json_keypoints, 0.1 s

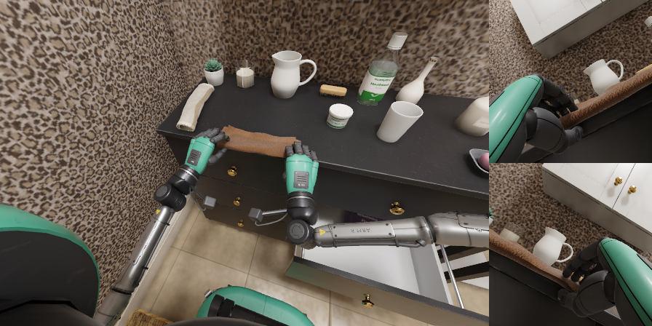R 515 32 861, 84 23 -48, 49 5 87, 18, tips 15 31 124, 21 63 125, 4 65 125, -12 62 122, -28 64 109. L 514 231 858, 85 -22 -47, -48 4 -88, 19, tips 15 -30 124, 21 -64 125, 4 -65 125, -12 -63 122, -28 -65 109. Base. Head 18 42. Camera 144 26 1265, 60 23 -77, 31 -95 -5
{"right": {"points": [413.8, 4.8, 918.6, 505.9, 31.2, 843.9, 524.5, 33.1, 877.1], "thumb": [15.0, 30.6, 124.0], "index": [20.7, 62.9, 125.4], "middle": [3.9, 64.6, 125.1], "ring": [-12.4, 61.6, 121.9], "little": [-27.8, 63.9, 109.0]}, "left": {"points": [411.9, 257.1, 915.0, 505.0, 231.6, 841.1, 523.8, 230.2, 875.8], "thumb": [15.0, -30.5, 124.1], "index": [21.1, -64.5, 125.2], "middle": [4.0, -65.5, 125.2], "ring": [-12.0, -63.5, 121.5], "little": [-28.0, -64.8, 109.2]}, "base": [0.0, 0.0, 0.000], "head": [0.315, 0.732]}

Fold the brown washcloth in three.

{"right": {"points": [413.4, 4.6, 920.5, 507.8, 31.6, 849.8, 522.5, 32.9, 876.6], "thumb": [15.0, 33.1, 124.5], "index": [20.7, 57.2, 125.5], "middle": [3.9, 59.4, 125.2], "ring": [-12.4, 55.9, 121.9], "little": [-27.8, 58.8, 109.0]}, "left": {"points": [411.9, 256.6, 917.6, 507.2, 231.2, 847.3, 522.4, 230.0, 875.8], "thumb": [15.1, -33.0, 124.1], "index": [21.1, -59.5, 125.3], "middle": [4.0, -60.2, 125.4], "ring": [-12.0, -58.5, 121.5], "little": [-27.4, -59.7, 109.2]}, "base": [0.0, 0.2, 0.000]}
